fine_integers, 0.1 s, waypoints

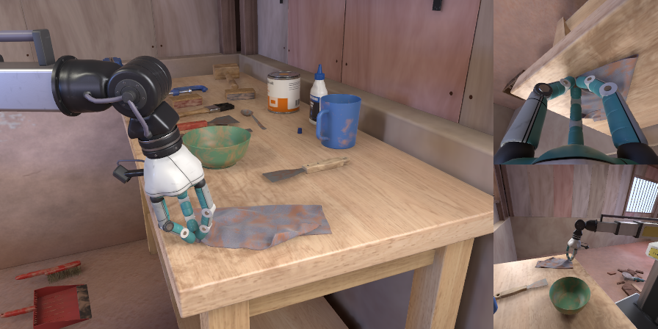R 678 -308 21, 22 -1 -98, 89 41 20, 2, tips 0 -10 148, 8 4 147, -7 4 148. Camera 575 -876 378, 30 87 -39, 94 -34 -3
67834,-30826,2066,16013,24756,1662,207,0,-951,14827,840,440,14681,-678,444,14806

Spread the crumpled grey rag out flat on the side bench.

68219,-30541,3312,15171,23448,2918,0,0,118,14320,-69,-64,14172,526,-319,14161
